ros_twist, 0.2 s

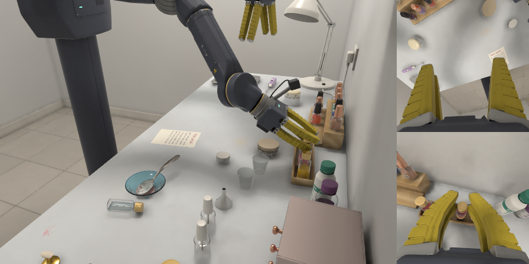R 882 -217 94, 84 7 -53, 8 -100 0, 20. L 690 23 306, 0 0 -100, -37 -93 0, 110. Camera 830 -943 481, -30 83 -47, 94 33 -3

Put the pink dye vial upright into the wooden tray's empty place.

right_twist: {linear: {x: 0.002, y: 0.000, z: -0.023}, angular: {x: 0.00, y: 0.00, z: 0.00}}
right_gripper: {position: 0.010}
left_twist: {linear: {x: 0.000, y: 0.000, z: 0.000}, angular: {x: 0.00, y: 0.00, z: 0.00}}
left_gripper: {position: 0.110}
